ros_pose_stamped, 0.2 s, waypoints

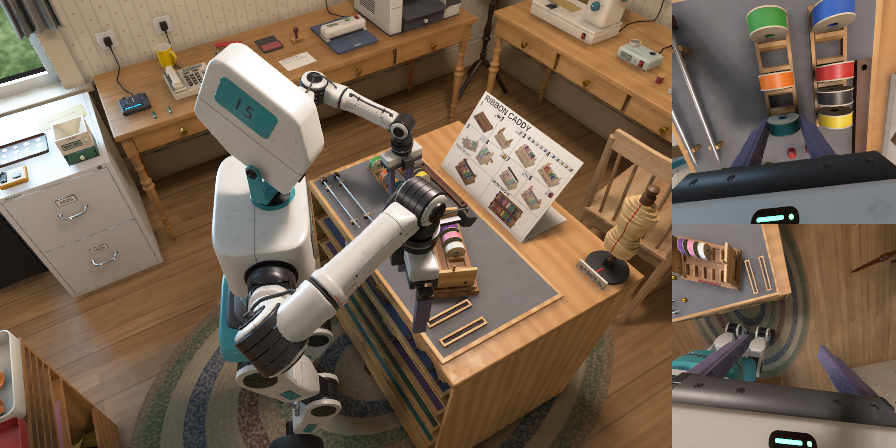R 326 -296 416, 0 0 -100, 0 -100 0, 128. L 447 364 45, 0 0 -100, 93 37 0, 55. Base. Camera 174 -797 1212, 3 66 -75, 99 -11 -6
right_pose: {position: {x: 0.3260, y: -0.2956, z: 0.4164}, orientation: {x: 1.000, y: 0.000, z: 0.000, w: 0.000}}
right_gripper: {position: 0.1280}
left_pose: {position: {x: 0.4474, y: 0.3642, z: 0.0450}, orientation: {x: 0.561, y: 0.828, z: -0.001, w: 0.001}}
left_gripper: {position: 0.0548}
base: {forward: 0.0000, left: 0.0000, turn_left: 0.000}

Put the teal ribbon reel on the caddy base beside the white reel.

left_pose: {position: {x: 0.4474, y: 0.3642, z: 0.0451}, orientation: {x: 0.561, y: 0.828, z: -0.002, w: 0.002}}
left_gripper: {position: 0.0439}
